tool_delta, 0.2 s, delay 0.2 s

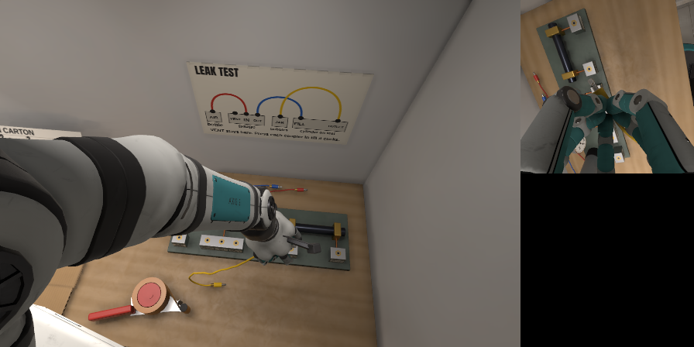R 46 699 227, 26 97 5, -94 26 -20, 9, tips 0 -12 144, 9 -4 143, 9 9 144, -9 9 145, -9 -4 143. Base. Camera 1069, 0 85 53, 100 0 0

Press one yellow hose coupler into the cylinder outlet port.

R507471567484498491491t500502499i496502498m494495496r506494496l503501498 B500500500
